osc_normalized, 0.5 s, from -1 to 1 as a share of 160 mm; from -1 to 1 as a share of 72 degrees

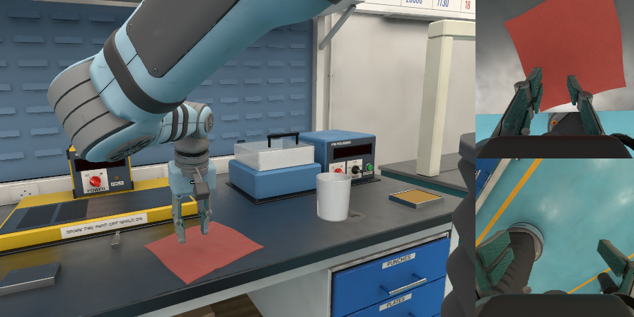R 521 -388 244, 0 0 -100, 0 -100 0, 120. L 335 548 71, 16 16 -97, 68 -73 -1, 38. Camera -171 233 339, 90 37 -21, 37 -93 -4

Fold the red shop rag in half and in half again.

[0.000, 0.000, 0.000, 0.000, 0.000, 0.000, -1.00, -0.332, -0.097, 0.013, -0.111, 0.062, 0.190, 0.56]
